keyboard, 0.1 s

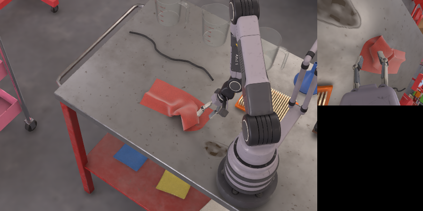R 164 1596 1065, -47 88 -7, -87 -48 -10, 40. Camera 1656, 0 82 57, 100 1 0

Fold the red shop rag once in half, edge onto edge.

-
